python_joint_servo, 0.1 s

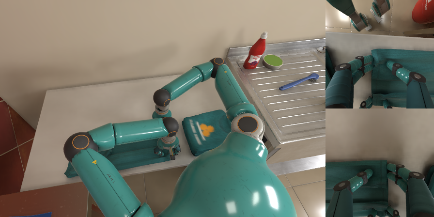R joints 108 65 -73 124 91 -87 -152, 422 -129 19, 0 0 -100, -57 -82 0, 32, tips 0 -25 145, 12 24 147, -12 24 147. L joints 131 32 -88 122 96 -75 -8, 307 -49 19, 0 0 -100, 58 82 0, 30, tips 0 24 145, 12 -23 146, -12 -23 146. Torso joints 355. Base. Camera 72 227 842, 42 -43 -80, -72 -70 0
right.servo_j([1.883, 1.137, -1.270, 2.162, 1.596, -1.512, -2.650])
right.gripper.move(0.032)
right.move_thumb(0.000, -0.025, 0.145)
right.move_index(0.012, 0.024, 0.147)
right.move_middle(-0.012, 0.024, 0.147)
left.servo_j([2.279, 0.551, -1.536, 2.126, 1.679, -1.301, -0.148])
left.gripper.move(0.030)
left.move_thumb(0.000, 0.024, 0.145)
left.move_index(0.012, -0.023, 0.146)
left.move_middle(-0.012, -0.023, 0.146)
torso.move(0.355)
base.move(0.000, 0.000, 0.000)

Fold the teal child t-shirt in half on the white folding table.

right.servo_j([1.881, 1.135, -1.274, 2.160, 1.595, -1.514, -2.650])
right.gripper.move(0.011)
right.move_thumb(0.000, -0.012, 0.141)
right.move_index(0.012, 0.014, 0.144)
right.move_middle(-0.012, 0.014, 0.144)
left.servo_j([2.274, 0.552, -1.537, 2.126, 1.677, -1.297, -0.150])
left.gripper.move(0.011)
left.move_thumb(0.000, 0.012, 0.141)
left.move_index(0.012, -0.014, 0.144)
left.move_middle(-0.012, -0.014, 0.144)
